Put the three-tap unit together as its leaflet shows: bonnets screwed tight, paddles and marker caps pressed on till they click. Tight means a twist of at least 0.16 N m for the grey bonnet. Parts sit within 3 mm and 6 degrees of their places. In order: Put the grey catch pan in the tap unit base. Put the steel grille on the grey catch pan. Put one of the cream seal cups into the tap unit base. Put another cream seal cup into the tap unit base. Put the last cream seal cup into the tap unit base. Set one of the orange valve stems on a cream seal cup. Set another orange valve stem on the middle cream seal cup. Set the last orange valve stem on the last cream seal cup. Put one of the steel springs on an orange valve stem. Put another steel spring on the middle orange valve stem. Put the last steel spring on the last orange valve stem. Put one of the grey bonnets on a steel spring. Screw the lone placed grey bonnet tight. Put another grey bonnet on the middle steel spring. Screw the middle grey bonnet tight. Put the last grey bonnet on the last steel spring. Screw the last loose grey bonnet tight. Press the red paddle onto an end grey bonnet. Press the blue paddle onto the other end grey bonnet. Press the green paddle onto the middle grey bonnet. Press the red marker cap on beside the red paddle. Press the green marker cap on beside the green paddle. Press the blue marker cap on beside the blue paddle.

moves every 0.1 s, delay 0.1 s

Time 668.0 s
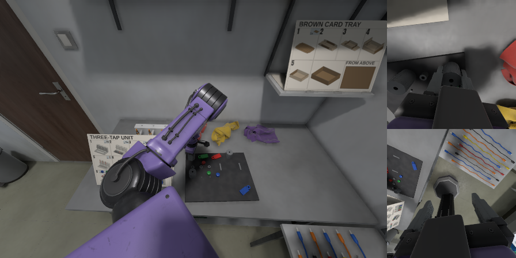C546 R593576246500600499559499419094e576516163 L499689372500600500532500595040e512561336 E553545

L500472507500497500500e504482491
L499456519500492500500e504476488
L497449530500487500500e502477489
L494447541500482500500e499483494
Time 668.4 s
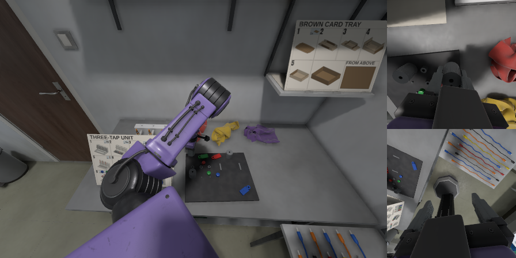C546 R593576246500600499559499419094e576515163 L499679377500600500526500597040e513555333 E553545

L489450547500478500500e494489500
L481455549500475500500e488494507
L471458547500473500500e482497513
L461461541500472500500e477496515
